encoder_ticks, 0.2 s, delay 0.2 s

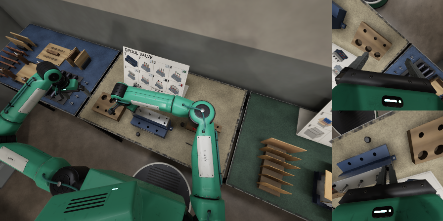R joints 93 -13 -92 79 -87 88 107, 469 233 136, 1 0 -100, 27 96 0, 9. L joints 95 89 -78 113 97 -105 -133, 432 518 231, 0 0 -100, -37 93 0, 110. Torso joints 594. Base. Camera 209 -113 942, 36 18 -92, 31 -95 -7
3110,1899,1005,2942,1059,3051,3266,9,3130,3056,1158,3332,3149,848,534,110,594,0,0,2048

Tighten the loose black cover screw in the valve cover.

3104,1898,999,2936,1062,3044,3412,0,3130,3055,1159,3330,3149,847,533,110,593,0,0,2048
